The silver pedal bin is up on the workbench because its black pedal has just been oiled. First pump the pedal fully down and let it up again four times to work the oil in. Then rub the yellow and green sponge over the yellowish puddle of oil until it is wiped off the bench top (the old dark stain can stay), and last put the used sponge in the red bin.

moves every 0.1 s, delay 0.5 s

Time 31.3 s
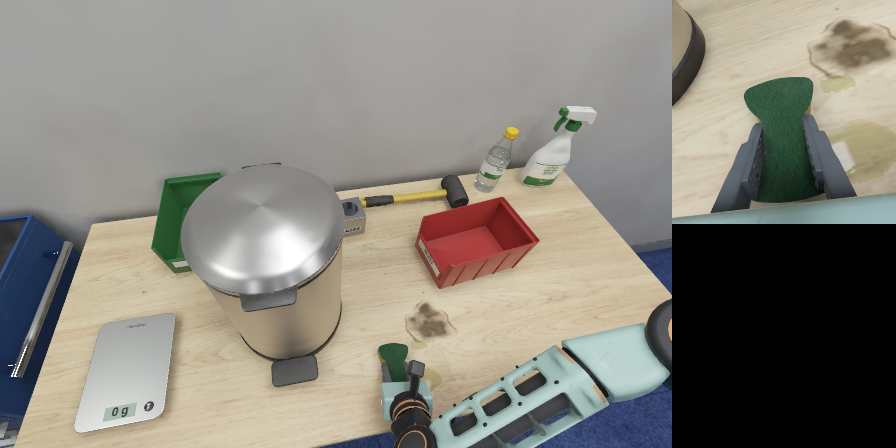C553 R535689294496566575600500505033e613601279

R536502524
R515502528
R498502529
R477502526
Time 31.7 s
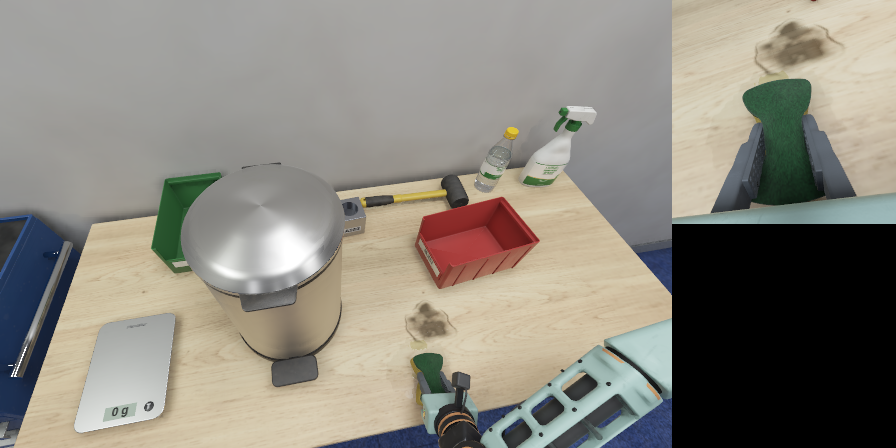C553 R556689293495566575600501506033e630598283

R460502520
R446502511
R440502501
R440501490
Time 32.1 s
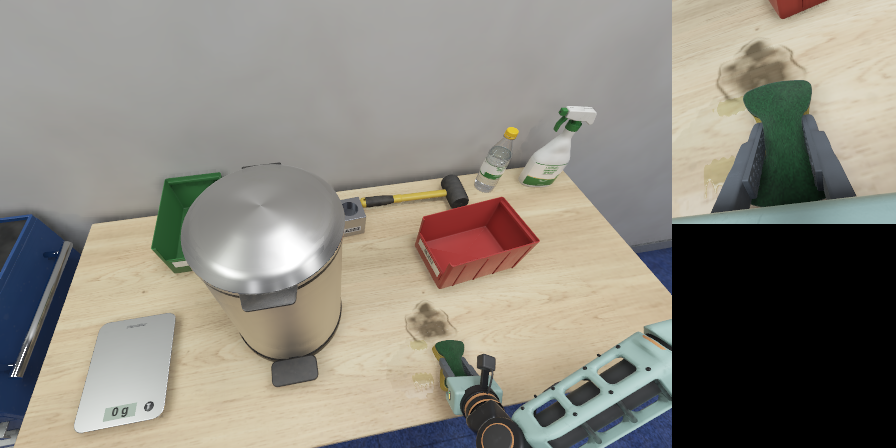C553 R563689302496566575600500505033e638595284

R447502481
R461502473
R477502468
R498502467
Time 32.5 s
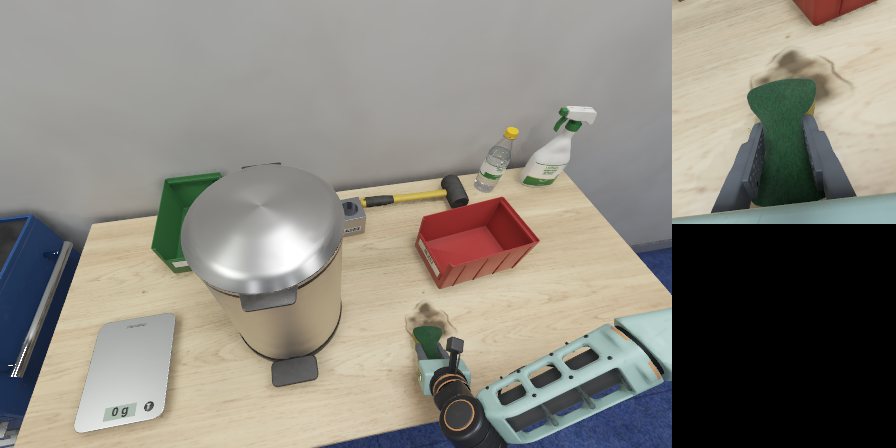C553 R546689307497566575600500504033e624598282

R517502468
R537502475
R551503482
R560503492
